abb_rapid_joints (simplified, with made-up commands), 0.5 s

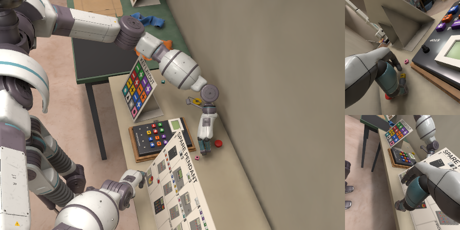R joints 31 90 -73 134 49 -16 3, 310 -293 877, 4 5 -100, 58 81 6, 70, tips 21 13 153, 30 103 155, 6 104 155. L joints 69 18 -93 60 126 -50 -99, 672 -98 789, 9 -24 -97, 39 90 -19, 15, tips 24 -33 134, 26 -83 136, 9 -54 93. Torso joints 569. Base. Camera 275 -1005 2094, 17 65 -74, 97 -24 1
T_ROB_R: MoveAbsJ [30.8,89.8,-73.3,133.5,49.2,-16.3,2.8], v10, fine, tool0;
T_ROB_R: g_MoveTo 69.9;
T_ROB_R: Set_thumb [21.3,13.1,153.3];
T_ROB_R: Set_index [29.8,103.3,154.9];
T_ROB_R: Set_middle [5.8,103.6,154.5];
T_ROB_L: MoveAbsJ [69.3,17.7,-93.2,60.2,126.4,-50.1,-99.5], v10, fine, tool0;
T_ROB_L: g_MoveTo 14.6;
T_ROB_L: Set_thumb [23.9,-33.5,133.6];
T_ROB_L: Set_index [25.6,-82.5,135.6];
T_ROB_L: Set_middle [8.6,-54.4,92.8];
Set_torso [569.0];
Set_base [0.0,0.0,0.0];

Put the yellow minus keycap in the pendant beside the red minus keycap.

T_ROB_R: MoveAbsJ [30.8,89.8,-73.3,133.5,49.3,-16.4,2.7], v10, fine, tool0;
T_ROB_R: Set_thumb [21.4,12.8,153.3];
T_ROB_R: Set_index [29.8,103.5,154.9];
T_ROB_R: Set_middle [5.8,104.0,154.5];
T_ROB_L: MoveAbsJ [68.8,17.4,-93.0,59.3,126.4,-50.3,-100.0], v20, fine, tool0;
T_ROB_L: g_MoveTo 13.7;
T_ROB_L: Set_thumb [23.8,-34.7,133.4];
T_ROB_L: Set_index [25.4,-80.5,135.6];
T_ROB_L: Set_middle [8.7,-54.4,92.9];
